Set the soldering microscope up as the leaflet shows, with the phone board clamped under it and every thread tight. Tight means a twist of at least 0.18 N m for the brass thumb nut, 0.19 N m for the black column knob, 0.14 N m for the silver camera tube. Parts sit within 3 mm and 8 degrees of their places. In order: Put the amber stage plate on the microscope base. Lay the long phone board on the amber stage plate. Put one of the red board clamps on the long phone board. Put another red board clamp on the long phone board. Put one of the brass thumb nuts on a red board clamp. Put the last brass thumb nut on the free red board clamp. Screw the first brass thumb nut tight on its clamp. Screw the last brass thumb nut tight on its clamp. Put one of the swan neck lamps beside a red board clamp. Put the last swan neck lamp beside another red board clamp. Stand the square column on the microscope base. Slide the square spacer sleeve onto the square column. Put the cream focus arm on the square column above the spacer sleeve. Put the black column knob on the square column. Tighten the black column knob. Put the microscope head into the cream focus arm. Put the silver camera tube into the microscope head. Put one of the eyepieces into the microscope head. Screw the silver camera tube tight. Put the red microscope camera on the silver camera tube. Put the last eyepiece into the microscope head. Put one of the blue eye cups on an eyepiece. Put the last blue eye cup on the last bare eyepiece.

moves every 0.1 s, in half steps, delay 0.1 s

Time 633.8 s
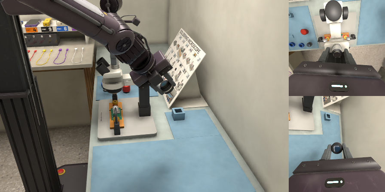C530 R520600430551575542579440510034e445507350 L473601487500600499496499400048e488515557

L497498502
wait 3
L497500502500500500493
hold
hold
L497498499499500498504
L498498501499500498504
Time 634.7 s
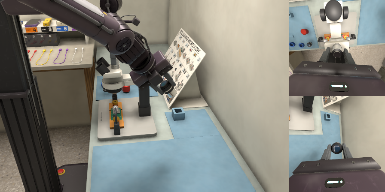C530 R521600430551575542579440510034e445507350 L473601487500600499496499400041e488515557

L498498501500500500504
L497500502500500500504
hold
L497498502500500500493
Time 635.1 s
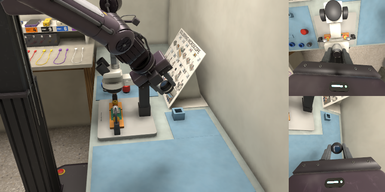C530 R521600430551575542579440510034e445507350 L473601487500600499496499400036e488515557

L498498501
hold
L498500501500500500504
hold
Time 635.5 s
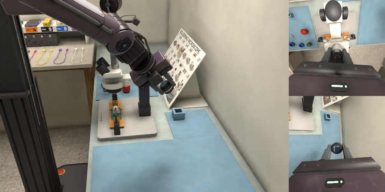C530 R520600430551575542579440510034e445507350 L473601487500600499496499400032e488515557

L497500502500500500504
hold
hold
hold
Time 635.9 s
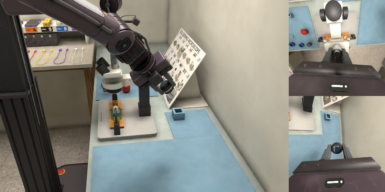C530 R521600430551575542579440510034e445507350 L473601487500600499496499400031e488515557

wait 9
L498498501
hold
hold
hold
hold
hold
hold
hold
hold
L497498502499516498500
L497498502499546498500
L497498502500570500500
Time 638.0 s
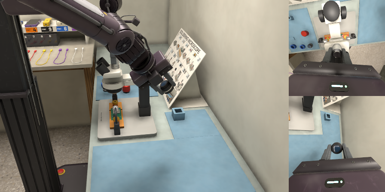C530 R521600430551575542579440510034e445507350 L473601487500600499480499402031e488514556

L497498502500576500500
L496498501497576499500
L496498501498578501500
L497498502498578501500
